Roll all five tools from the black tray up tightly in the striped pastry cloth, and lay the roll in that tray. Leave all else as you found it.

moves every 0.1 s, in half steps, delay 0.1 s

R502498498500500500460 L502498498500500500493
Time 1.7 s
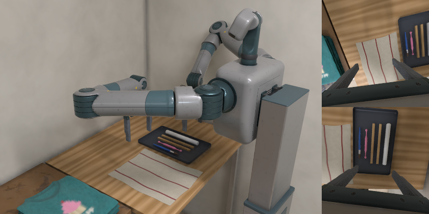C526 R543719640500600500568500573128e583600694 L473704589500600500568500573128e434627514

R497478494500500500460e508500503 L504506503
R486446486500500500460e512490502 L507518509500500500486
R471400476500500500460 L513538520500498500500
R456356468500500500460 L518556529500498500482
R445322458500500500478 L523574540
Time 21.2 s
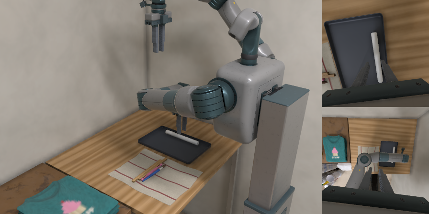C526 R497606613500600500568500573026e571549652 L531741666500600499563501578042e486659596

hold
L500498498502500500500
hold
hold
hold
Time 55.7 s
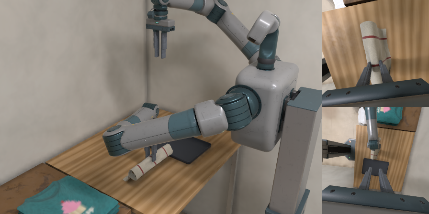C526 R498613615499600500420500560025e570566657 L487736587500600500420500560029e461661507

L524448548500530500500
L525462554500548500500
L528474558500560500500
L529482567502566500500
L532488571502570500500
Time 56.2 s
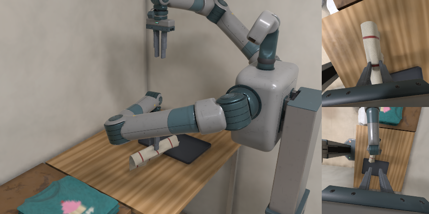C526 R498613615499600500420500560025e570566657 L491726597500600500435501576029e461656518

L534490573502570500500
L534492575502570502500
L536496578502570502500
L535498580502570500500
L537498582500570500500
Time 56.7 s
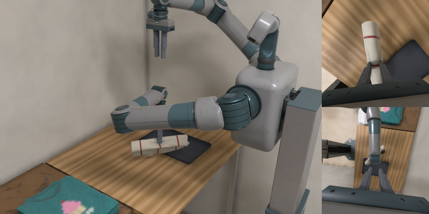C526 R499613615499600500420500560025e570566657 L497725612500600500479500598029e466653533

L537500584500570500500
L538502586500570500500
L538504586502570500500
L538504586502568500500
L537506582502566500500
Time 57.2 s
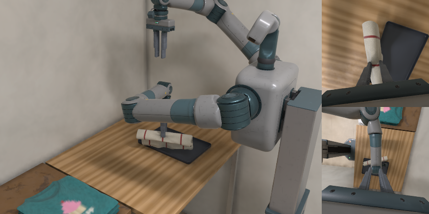C526 R499613615499600500420500560025e570566657 L504726629501600500527500596029e474650550

L534504573502560500500
L528502560502550500500
L517500539502532500500
hold
hold
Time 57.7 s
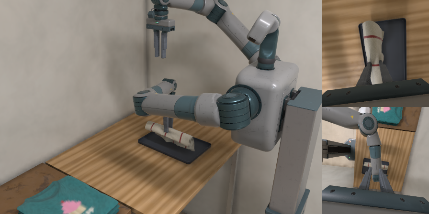C526 R499613615499600500420500560025e570566657 L511727644501600500562500579029e485649563

hold
hold
hold
hold
L503496496
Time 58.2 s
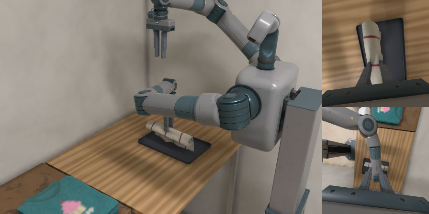C526 R499613615499600500420500560025e570566657 L511727645501600500564499577029e485649564

L501496494
hold
hold
hold
hold
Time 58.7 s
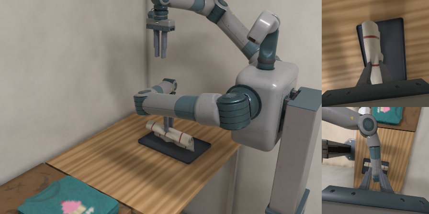C526 R499613615499600500420500560025e570566657 L511727644501600500563499577029e485649563

hold
hold
hold
hold
hold
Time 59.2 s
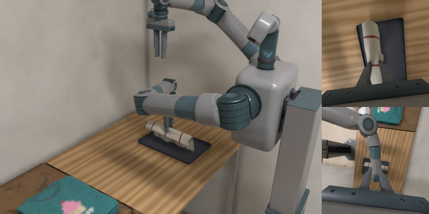C526 R499613615499600500420500560025e570566657 L511727644501600500563499577029e485649563

hold
hold
hold
hold
hold
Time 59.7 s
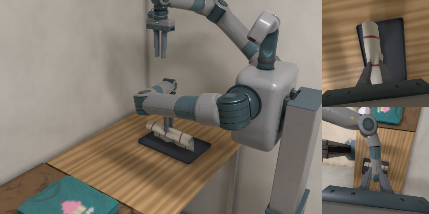C526 R499613615499600500420500560025e570566657 L511727644501600500563499577029e485649563

hold
hold
hold
L509508505
L518520515
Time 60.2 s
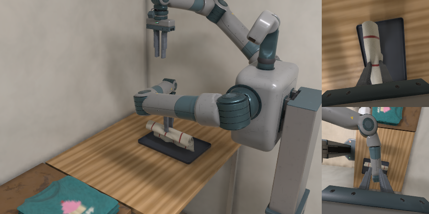C526 R499613615499600500420500560025e570566657 L511727644501600500563499577029e485649563

L529532524500500502500
L532538533
L537542536
L537544536
L537544536
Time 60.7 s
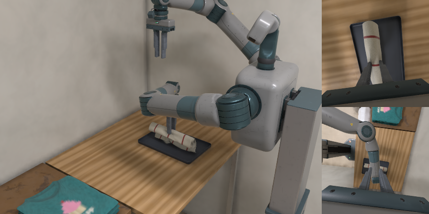C526 R499613615499600500420500560025e570566657 L515734649500600500564500577029e491652569

L535540535
L532536531502500500500
L528530528504500499500
L525524526506500497500
L523520523509500495500
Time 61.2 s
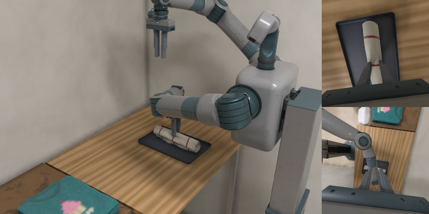C526 R499613615499600500420500560025e570566657 L522742657500600500563500577029e502657576

L514516512514500490500
L506512503520500485500
L497512494525500481500
L493510489527500478500
L494508487527500478500
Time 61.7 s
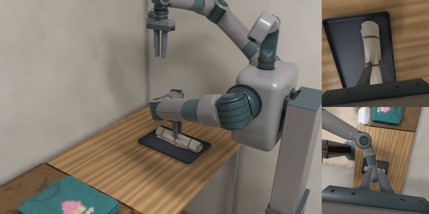C526 R499613615499600500420500560025e570566657 L525746660508599510563488577029e500662572

L494506487527500478500
L494508487527500480500
L493506489525500481500
L495504491516500486500
L497500494509500491500
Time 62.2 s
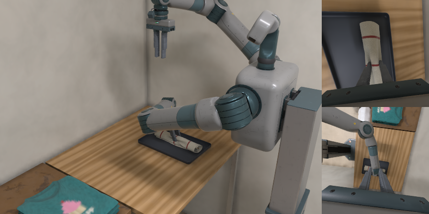C526 R499613615499600500420500560025e570566657 L523749658522594528560465572029e489669558

L501500496
hold
hold
hold
hold
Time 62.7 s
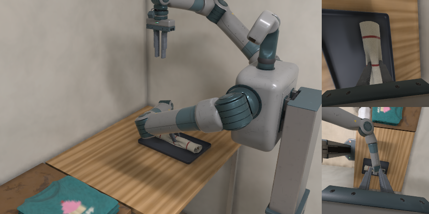C526 R499613615499600500420500560025e570566657 L523749658525591532558460571029e487671554

hold
hold
L504498503500500500512
L509496505500500500520
L511496508
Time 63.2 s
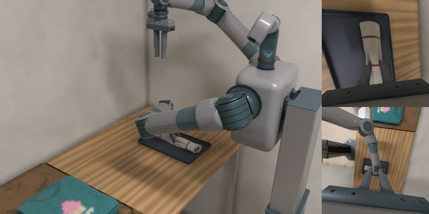C526 R499613615499600500420500560025e570566657 L523749658525591532558460571029e487671555

L507492505
L499484494
L488472482
L478462469
L473456464
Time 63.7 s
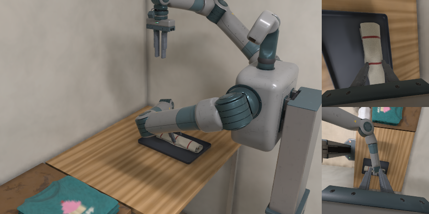C526 R499613615499600500420500560025e570566657 L523747658525592531558460571049e487670555

L471452462
L473448464
L475434464
L475420464
L473404462
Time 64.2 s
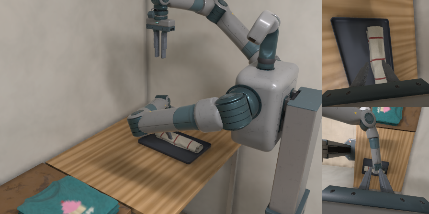C526 R499613615499600500420500560025e570566657 L518738651525591532558460571049e479665548

L473398462
L476404466
L482422473
L490450482
hold
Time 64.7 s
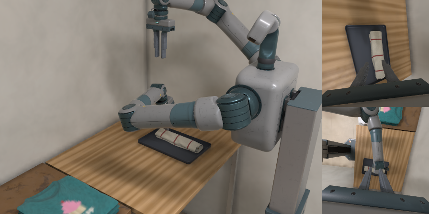C526 R499613615499600500420500560025e570566657 L512719644525591532558459571049e471655542

hold
hold
hold
hold
hold
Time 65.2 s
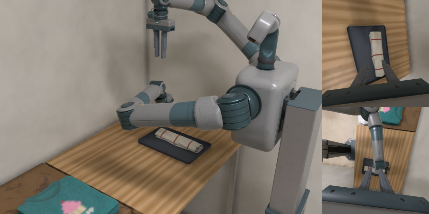C526 R499613615499600500420500560025e570566657 L512716644525591532558460571049e470654541

hold
hold
hold
hold
hold
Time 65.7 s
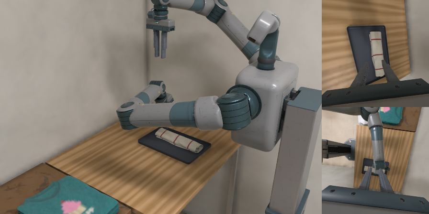C526 R499613615499600500420500560025e570566657 L512716644525591531558460571049e470654541

hold
hold
hold
hold
hold
